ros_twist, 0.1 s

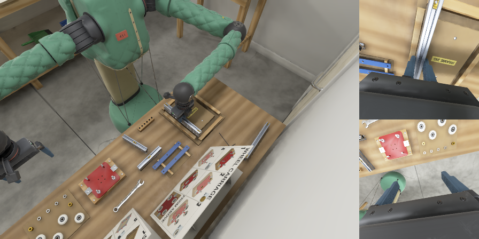R 522 -719 277, 0 0 -100, 0 -100 0, 110. L 685 -146 71, 0 0 -100, 1 100 0, 20. Base. Camera 1018 -549 974, -32 37 -87, 74 67 2

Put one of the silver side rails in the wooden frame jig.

right_twist: {linear: {x: 0.000, y: 0.000, z: 0.000}, angular: {x: 0.00, y: 0.00, z: 0.00}}
right_gripper: {position: 0.110}
left_twist: {linear: {x: -0.001, y: 0.000, z: 0.000}, angular: {x: -0.01, y: -0.06, z: 0.00}}
left_gripper: {position: 0.012}
cmd_vel: {linear: {x: 0.000, y: 0.000}, angular: {z: 0.00}}
